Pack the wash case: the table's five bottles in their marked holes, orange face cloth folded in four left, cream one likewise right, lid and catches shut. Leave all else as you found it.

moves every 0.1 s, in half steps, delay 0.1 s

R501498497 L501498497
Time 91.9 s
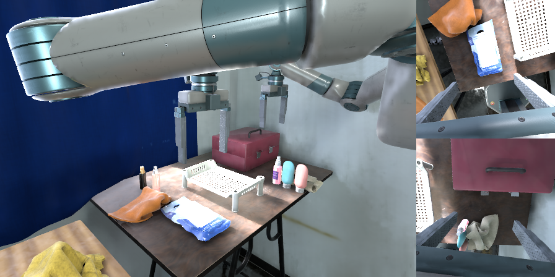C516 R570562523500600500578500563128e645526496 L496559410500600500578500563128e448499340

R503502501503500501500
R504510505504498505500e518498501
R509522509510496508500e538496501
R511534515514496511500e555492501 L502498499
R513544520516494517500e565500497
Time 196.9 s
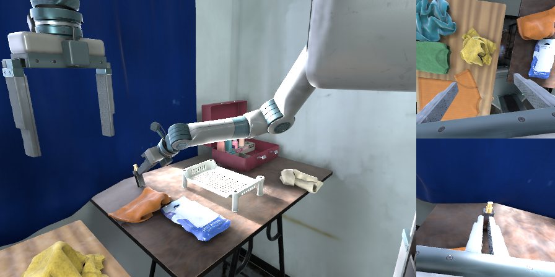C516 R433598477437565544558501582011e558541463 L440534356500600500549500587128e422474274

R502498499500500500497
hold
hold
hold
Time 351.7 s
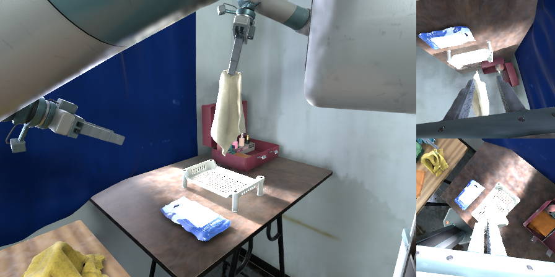C516 R517507475478596482514522597006e612466505 L436548418559546566428493569051e431514295

R449496475509458511500 L510504507505500491500
R447496475509458511500 L509506505503502492500
R447496475509458511500 L510506507503502492500
R447496475509458509500 L510506507504502494500
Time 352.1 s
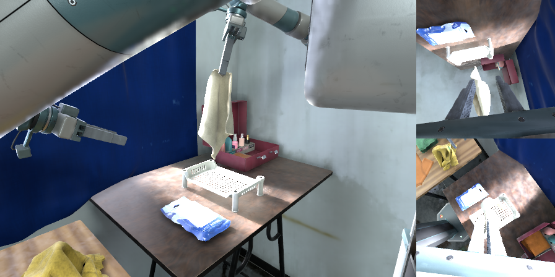C516 R509506471477595481489517598006e602468507 L437549419561542567428495569047e432516297

R450496476509458509500 L508506507504500494505
R450498476509458509500e434508505 L510504507504500494500
R447498475508458512500 L510504507505500491500
R447498475508458512500 L510504507505500491500
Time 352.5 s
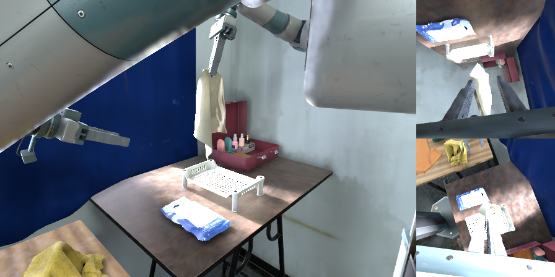C516 R500506468477595479465512593006e592471508 L438551421563539567428497569052e433519299

R447496475508460512500 L510504507505502491500
R449498475509460511500 L510506507503502492500
R453498477509462509500 L510506507504502494500
R458498479509466509500 L507504506504500494503
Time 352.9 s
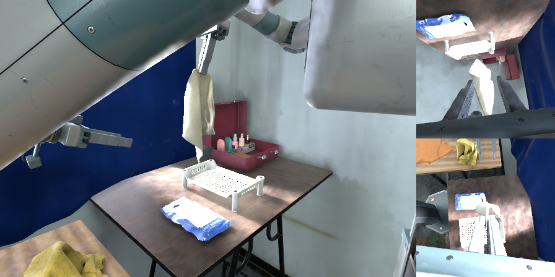C516 R492506465476594478444505583006e582472508 L440552423565534568428499570052e435521301

R468496482506472508500 L506502504
R476496485505480506500 L505500502501500497494
R487496490502488504500 L504498500501500497500
R493498494501494502500
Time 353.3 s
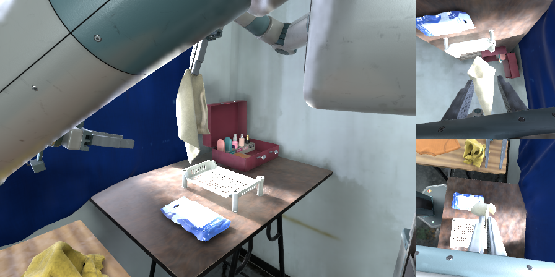C516 R485506462476594477431500572006e575473508 L440553424566531568428500570049e436523303

R498498496
hold
hold
hold
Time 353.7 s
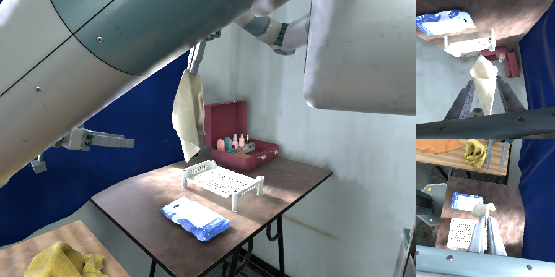C516 R484506462476594477429499570006e574473508 L441553424567530568428500570049e436523303

hold
hold
hold
hold
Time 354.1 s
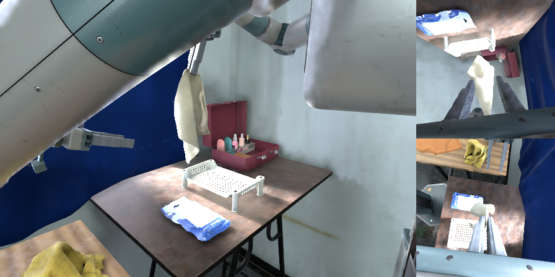C516 R484506462476594477429499570006e574473508 L441553424567530568428500570049e436523303

hold
hold
hold
hold
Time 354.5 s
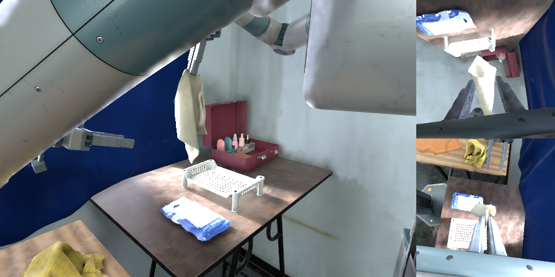C516 R484506462476594477429499570006e574473508 L441553424567530568429500570049e436523303

hold
hold
hold
hold
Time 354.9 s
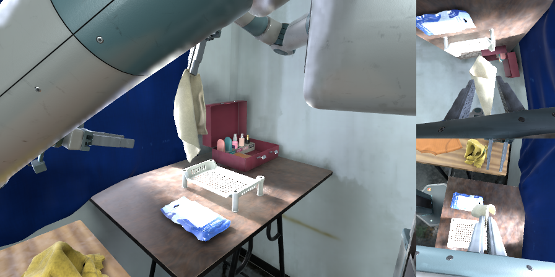C516 R484506462476594477429499570006e574473508 L441553424567530568429500570049e436523303

hold
hold
hold
hold
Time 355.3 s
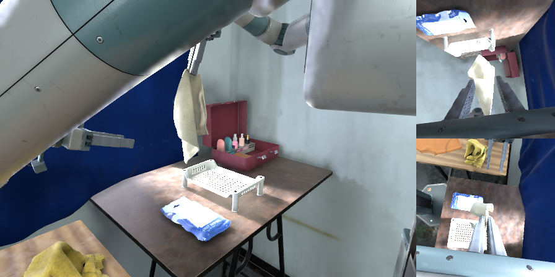C516 R484506462476594477429499570006e574473508 L441553424567530568429500570049e436523303

hold
hold
hold
hold
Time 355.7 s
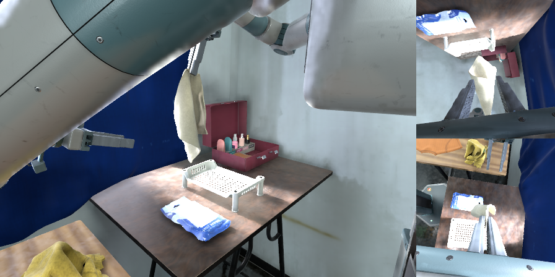C516 R484506462476594477429499570006e574473508 L441553424567530568428500570049e436523303

hold
hold
hold
hold
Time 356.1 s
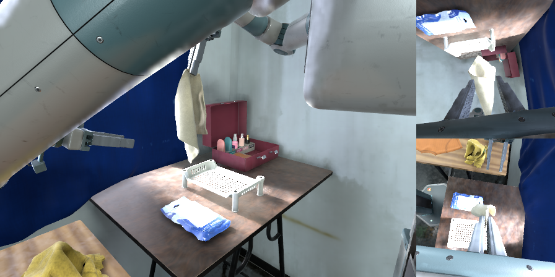C516 R484506462476594477429499570006e574473508 L441553424567530568428500570049e436523303

hold
hold
hold
hold
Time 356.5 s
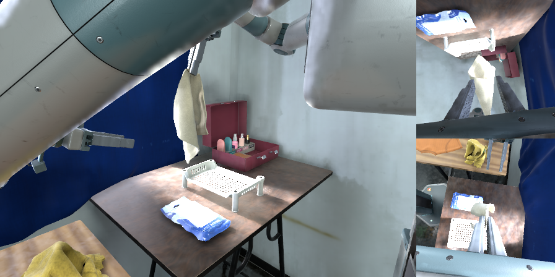C516 R484506462476594477429499570006e574473508 L441553424567530568429500570049e436523303

hold
hold
hold
R499498498500504500500 L504498498
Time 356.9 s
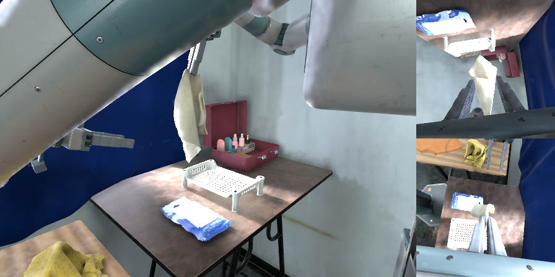C516 R484506462476594477429499570006e574473508 L441553424567530568429500570049e436523303

R497496497500508500500 L506498499502500499500
R494496496500514500500 L510496502503500497500
R491494495500520500500 L511496504502500495500
R489494496500526500500 L513494505502500495500
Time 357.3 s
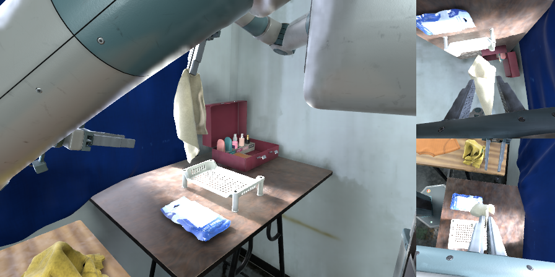C516 R484506462475594477432499573006e574473508 L441552424567529568429500570049e436524303

R489494496500528500500 L513496505504498494503
R489494496500528500500 L515496504504498494500
R489494494500530500500 L515496504504498494495
R489494494500530500500 L515494504504500494500
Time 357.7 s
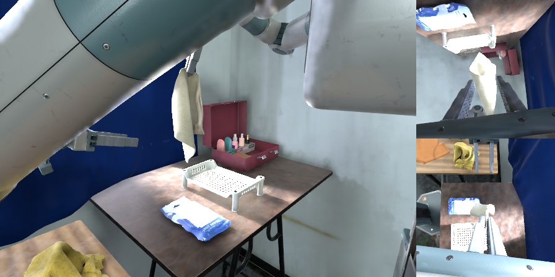C516 R482506462472594481441499581006e573473508 L443552425567527569428501570052e437525304

R487496495500530500500 L516494506504500494500
R487496495500530500500 L516496506504500494500
R487494495500530500500 L516496506504498494500
R489494496501530502500 L515496504504498494500
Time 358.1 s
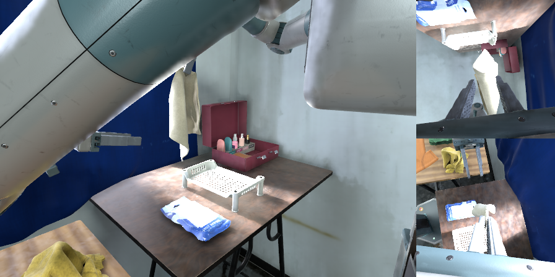C516 R480505461469594486458500591006e570473508 L445552427568522570428503569047e439527304

R489494496501530502500 L515494504504498494503
R489494496501530502500 L515494504504500494500
R489494494500530500500 L516494506503500492496
R489494496500530500500 L514496507503500492500
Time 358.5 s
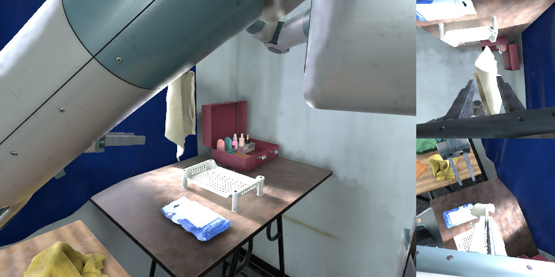C516 R478505461467594492474499597006e568472507 L448551428568519571428504569050e440529304

R489496496500530500500 L513496505503498492500
R489494496500530500500 L515496504504498494500
R489494496500530500500 L515496504504498494500
R489492496500530500500 L516494506504500494500
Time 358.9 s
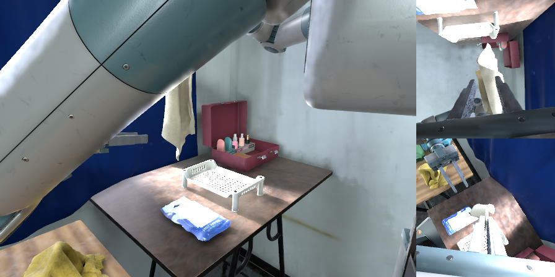C516 R476504461466594497490500600006e564471507 L450551429569515571427506569044e442531305

R490494498500530500500 L516496506504500494503
R491494495500530500500 L516496506504500494500
R491496495500530500500e471490493 L516496506504498494496
R491496495500530500500 L515494504504498494500
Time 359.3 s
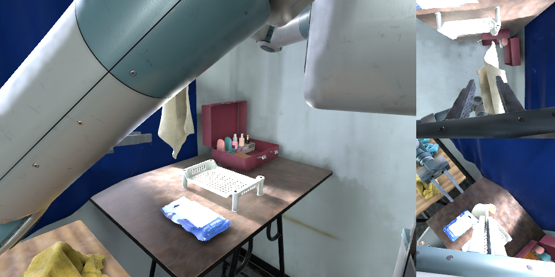C516 R474503461466594503508500600006e560471506 L452550431569511572428507569047e443533306

R491494495500530500500 L515494504506498493500
R489492496500530500500 L515494504506500493500
R489494496500530500500 L515496504504500494500
R489496496500530500500 L515496504503500492500
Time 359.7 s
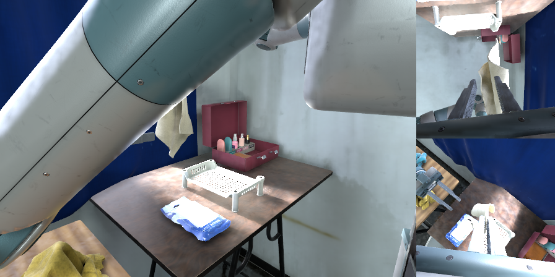C516 R472503460467594508524500597006e556469505 L454550432569506572427508568042e445535307

R491496495502530499500e470484492 L515494504503498492503
R491494495503528501500e475474494 L515494504e509504509
R494494496501524502500e480472496 L513494505503498497495e506504508
R496496495500520500500e486482498 L512498503503500497500
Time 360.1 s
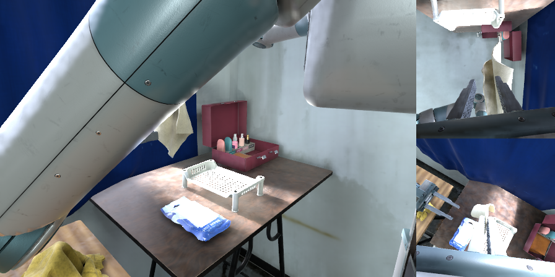C516 R470502460469594514540500592006e551467504 L456549433568502573427510568045e447536308

R497496497500514500500
L504496500
R501498497500504500500
hold
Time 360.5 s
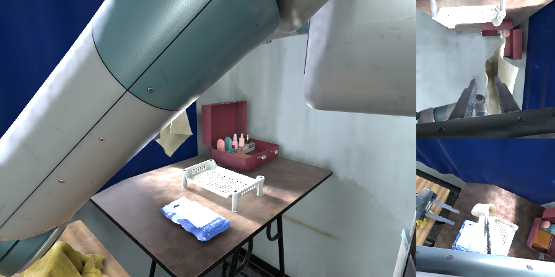C516 R469502460470594517548500588006e549464503 L458549434568501573427510568040e448538308

hold
hold
hold
hold
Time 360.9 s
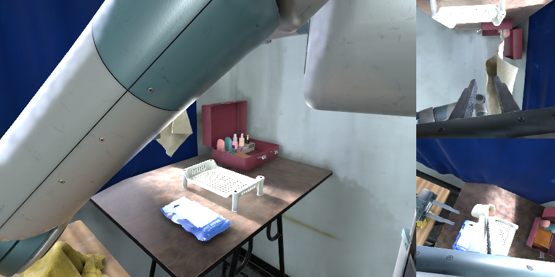C516 R469502460471594517549500587006e549464503 L458549434568501573427510568040e448538308

hold
hold
hold
hold
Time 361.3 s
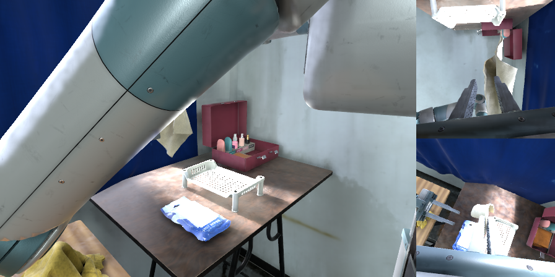C516 R469502460471594517549500587006e549464503 L458549434568501573427510568040e448538308

hold
hold
hold
hold
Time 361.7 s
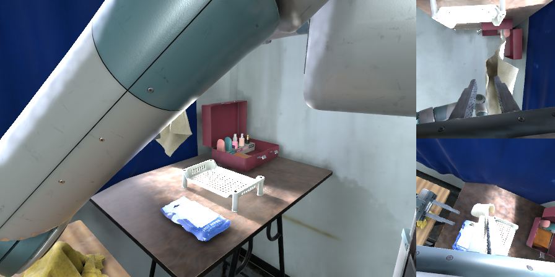C516 R469502460471594517549500587006e549464503 L458549434568501573427510568040e448538308

hold
hold
hold
hold
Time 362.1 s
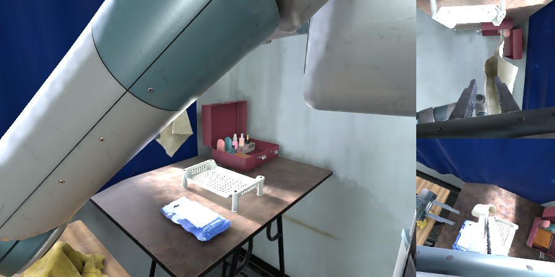C516 R469502460471594517549500587006e549464503 L458549434568501573427510568040e448538308

hold
hold
hold
hold
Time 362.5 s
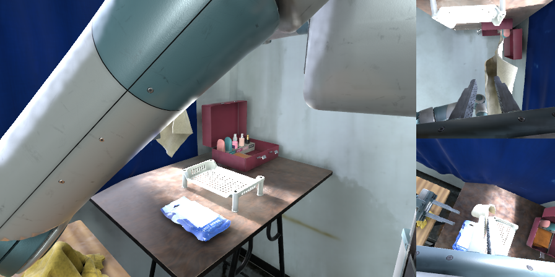C516 R469502460471594517549500587006e549464503 L458549434568501573427510568040e448538308

hold
hold
hold
hold
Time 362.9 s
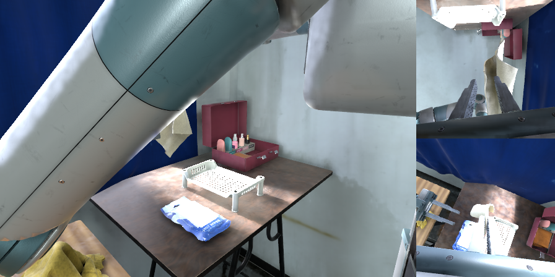C516 R469502460471594517549500587006e549464503 L458549434568501573427510568040e448538308

hold
hold
hold
hold
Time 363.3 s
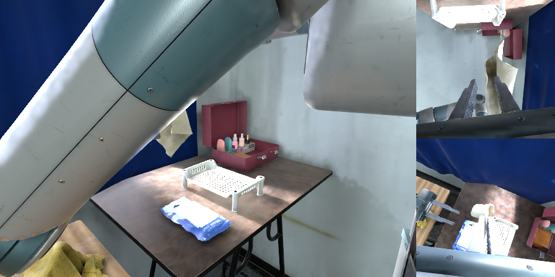C516 R469502460471594517549500587006e549464503 L458549434568501573427510568040e448538308

hold
hold
hold
hold
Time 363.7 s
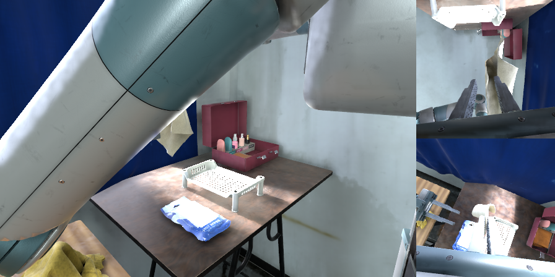C516 R469502460471594517549500587006e549464503 L458549434568501573427510568040e448538308

hold
hold
hold
hold
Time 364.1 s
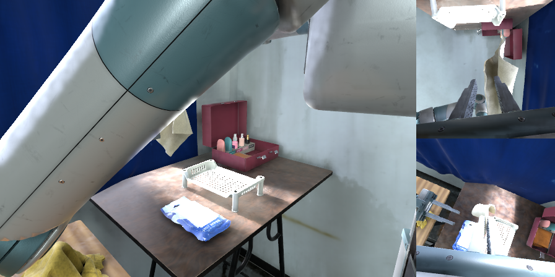C516 R469502460471594517549500587006e549464503 L458549434568501573427510568040e448538308

hold
hold
hold
hold
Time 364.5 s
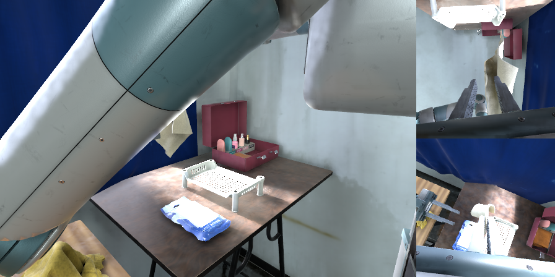C516 R469502460471594517549500587006e549464503 L458549434568501573427510568040e448538308

hold
hold
L509498505
L516498512500500500503
L526498523
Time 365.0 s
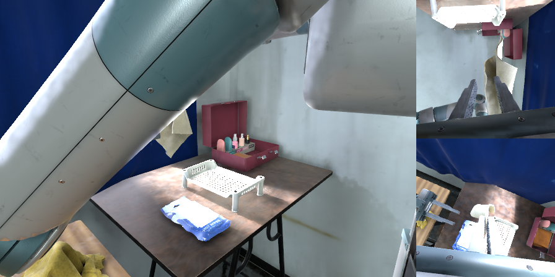C516 R469502460471594517549500587006e549464503 L458549434568501573427510568040e448538308

L534500531500500500494
L541500537
L545500541
L544498544
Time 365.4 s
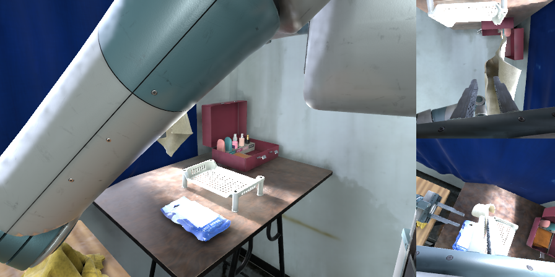C516 R469502460471594517549500587006e549464503 L463549439569500573428510568037e449539311

L546498543
L542498540
L538500536500500500503
L530498528
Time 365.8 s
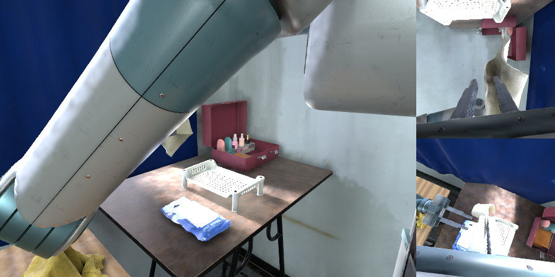C516 R469502460471594517549500587006e549464503 L469549445569500573428510568037e452540317

L522498521500498500495
L514498511
L508498503
hold
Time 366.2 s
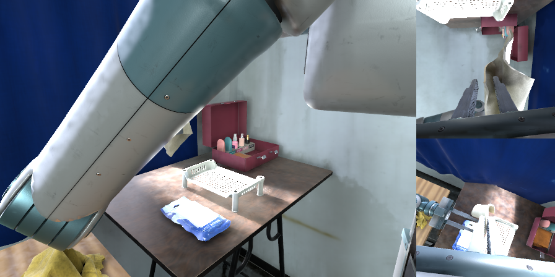C516 R469502460471594517549500587006e549464503 L474550451568500573427510568035e453540320

hold
hold
hold
hold
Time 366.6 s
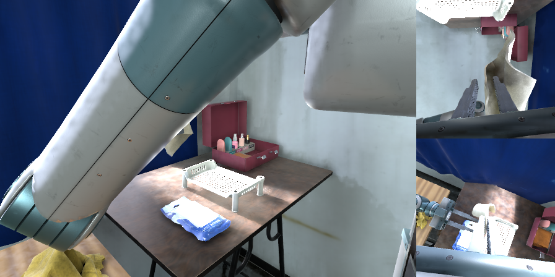C516 R469502460471594517549500587006e549464503 L474550451568500573427510568035e454541320

hold
hold
hold
hold
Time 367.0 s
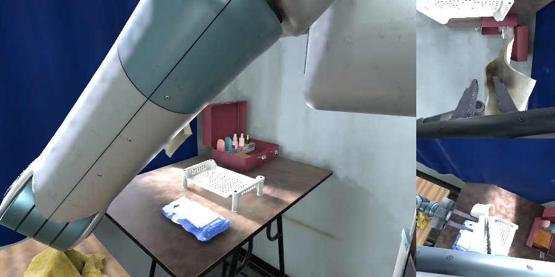C516 R469502460471594517549500587006e549464503 L474550451568500573427510568035e454541320

hold
hold
hold
hold
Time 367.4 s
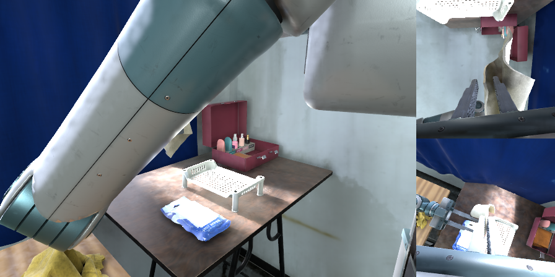C516 R469502460471594517549500587006e549464503 L474550451568500573427510568035e454541320

hold
hold
hold
hold
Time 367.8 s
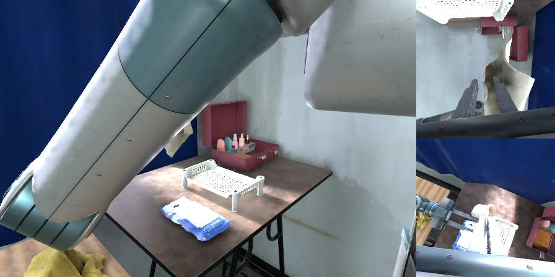C516 R469502460471594517549500587006e549464503 L474550451568500573427510568035e454541320

hold
hold
hold
hold
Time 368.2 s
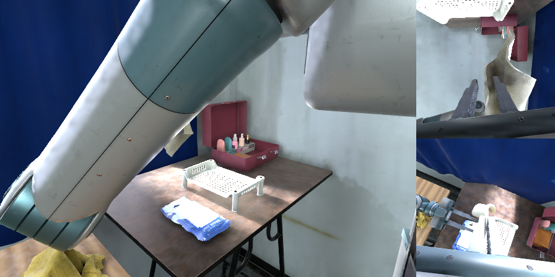C516 R469502460471594517549500587006e549464503 L474550451568500573427510568035e454541320

hold
hold
hold
hold
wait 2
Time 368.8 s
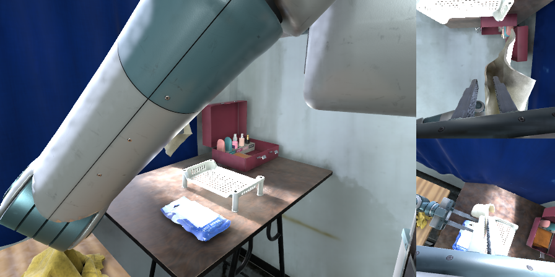C516 R469502460471594517549500587006e549464503 L474550451568500573427510568035e454541320

hold
hold
hold
hold
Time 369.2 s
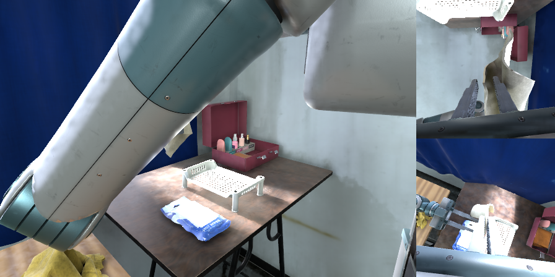C516 R469502460471594517549500587006e549464503 L474550451568500573427510568035e454541320

hold
hold
hold
hold
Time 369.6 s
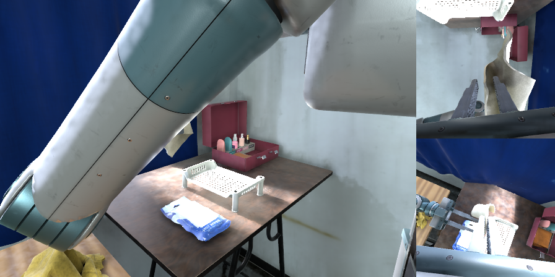C516 R469502460471594517549500587006e549464503 L474550451568500573427510568035e454541320

hold
hold
hold
hold
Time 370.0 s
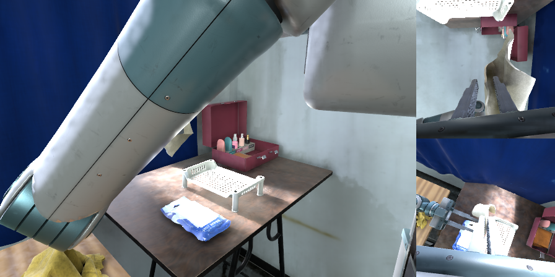C516 R469502460471594517549500587006e549464503 L474550451568500573427510568035e454541320

hold
hold
hold
L501498497500500500465
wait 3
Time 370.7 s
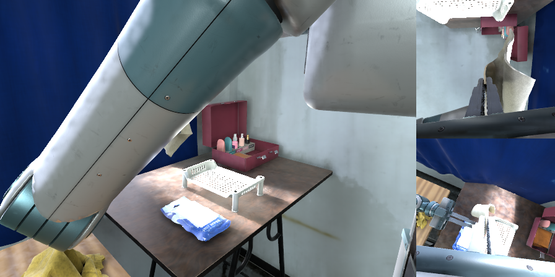C516 R469502460471594517549500587006e549464503 L474550451568501573427510568006e454541320

hold
hold
hold
hold
